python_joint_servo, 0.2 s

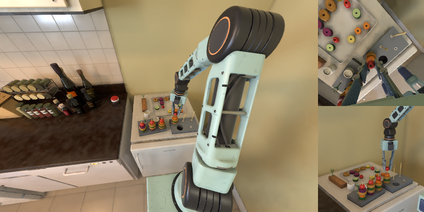R joints 20 28 15 112 -11 42 33, 478 -54 143, 0 0 -100, -51 -86 0, 27. Torso joints 430. Base. Camera 0 126 718, 69 -8 -72, -12 -99 0
arm.servo_j([0.341, 0.480, 0.270, 1.947, -0.185, 0.735, 0.568])
arm.gripper.move(0.027)
torso.move(0.430)
base.move(0.000, 0.000, 0.000)

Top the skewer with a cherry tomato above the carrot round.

arm.servo_j([0.331, 0.509, 0.258, 1.957, -0.196, 0.694, 0.578])
arm.gripper.move(0.024)
